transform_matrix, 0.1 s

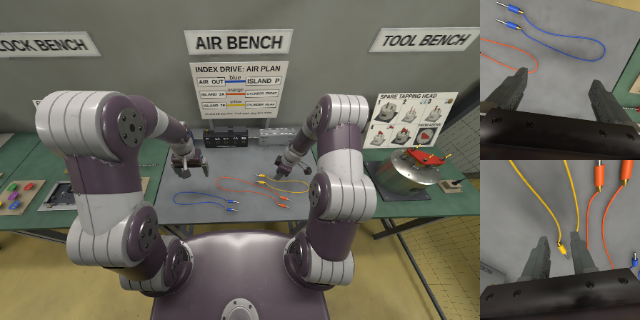R 434 -197 79, 6 16 -98, -91 40 1, 33. L 378 171 200, 0 0 -100, 0 100 0, 94. Base. Camera 16 -2 783, 58 -2 -81, -3 -100 0
right matrix: -0.399 -0.915 0.065 0.434 -0.900 0.404 0.165 -0.197 -0.177 0.008 -0.984 0.079; gripper: 0.033
left matrix: -1.000 0.000 0.000 0.378 0.000 1.000 0.001 0.171 0.000 0.001 -1.000 0.200; gripper: 0.094
base: 0.000 0.000 0.000

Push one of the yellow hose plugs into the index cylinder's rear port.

right matrix: -0.242 -0.969 0.051 0.451 -0.948 0.247 0.200 -0.155 -0.206 0.000 -0.979 0.057
left matrix: -1.000 0.000 0.000 0.378 0.000 1.000 0.000 0.171 0.000 0.000 -1.000 0.200
